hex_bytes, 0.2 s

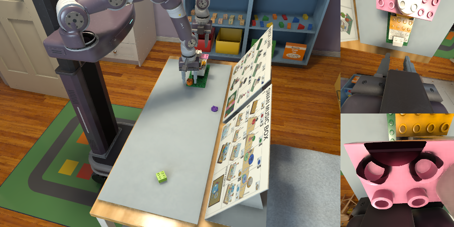R 46 829 1073, 1 100 0, 100 -1 -8, 46. L 117 730 1243, -1 100 0, -97 -1 24, 39. Base. Camera 873, -4 70 71, 100 6 0

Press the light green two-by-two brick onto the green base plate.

6CB7D37388017FC87284080080080080080080094C800800800
